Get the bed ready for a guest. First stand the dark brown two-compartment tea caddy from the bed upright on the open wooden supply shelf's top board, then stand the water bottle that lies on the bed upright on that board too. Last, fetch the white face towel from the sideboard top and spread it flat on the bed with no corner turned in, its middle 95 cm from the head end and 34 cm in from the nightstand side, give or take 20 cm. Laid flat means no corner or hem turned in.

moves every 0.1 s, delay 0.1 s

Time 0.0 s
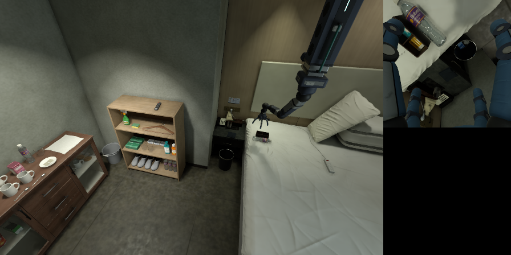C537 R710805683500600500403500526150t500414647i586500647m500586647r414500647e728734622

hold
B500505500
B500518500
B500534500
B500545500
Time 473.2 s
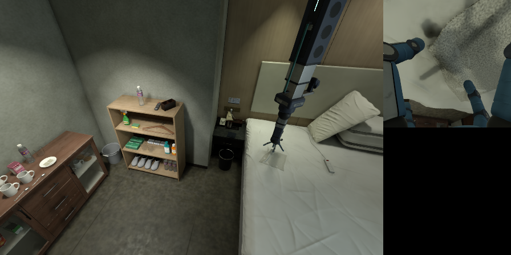C537 R750871638490599487462485409093t500446647i613500631m500555647r386500629e717795593

R500511500e499516499
hold
R500500500
hold
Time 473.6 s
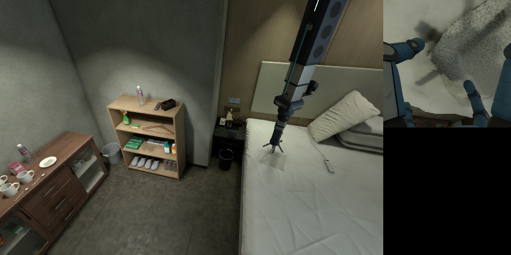C537 R750874638491599487462485409093t500446647i613500631m500555647r386500629e717799593

hold
hold
R499502498t500504500i502500498m500497500
R498503496t500507500m500493500
R497504495t500510500m500490500
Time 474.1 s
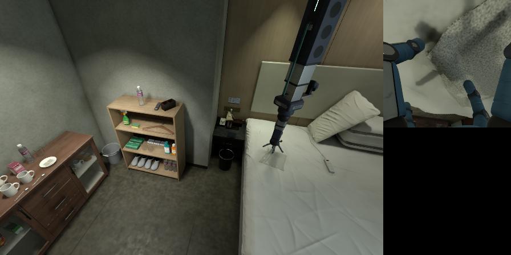C537 R750874637490599487462485409087t500449647i613500631m500552647r386500629e717799592

R498503497t500511500m500489500
R499502498499501500500t500511500m500488500
R500501500498501501500t500511500m500488500
R501499501497500503500t500511500m500488500
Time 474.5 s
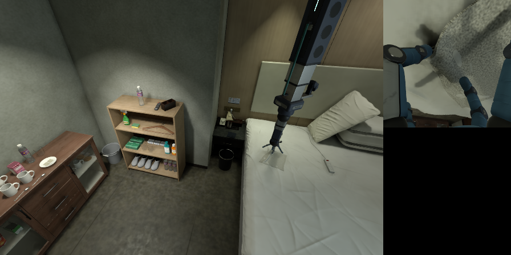C537 R749875636490598486461483409060t500463647i612500631m500539647r386500629e717799593

R501498502496499504500t500511500m500488500
R501499503495500503500t500507498i501500499m500489497r501500501
R502499503494500503500t500501500i502500498m500498500r500500501
R502499503494500504500t500501500m500498500
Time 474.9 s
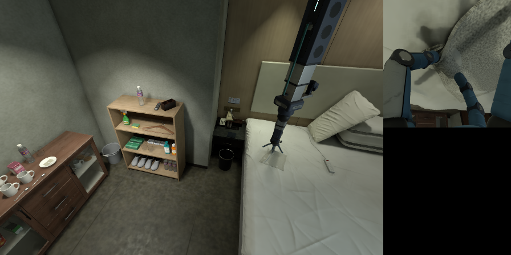C537 R749875637485597479463474411039t500472646i612500632m500527646r386500629e721798598

R502499503495500504500t500507498i502500498m500490497r502500502
R501499502495500504500t500501500i503500497m500499500r500501500
R501499502495500504500t500502500m500496499r501500500
R502499503495500503500t500497502m500505502r499500499
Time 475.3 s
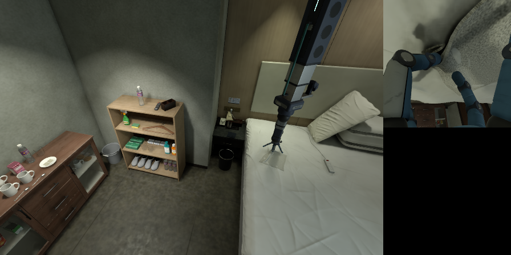C537 R750874638479593471465465413033t500475646i611500632m500524645r386500630e725796604

R502500503495500503500i503500498m500503501
R501500502495500504500
R501500503495500504500i503500497
R501500503494500504500
